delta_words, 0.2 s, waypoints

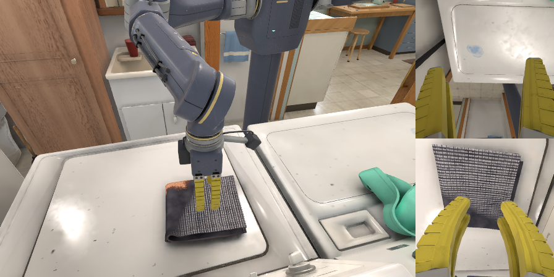R -8 403 304, 0 100 -1, 11 -1 -99, 47. L 743 211 552, 0 100 0, -94 0 -35, 110. Camera 497, -1 63 77, 100 1 0

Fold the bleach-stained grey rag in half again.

R right 9 up 34 away 28 tipaway 0 open 5 L right 0
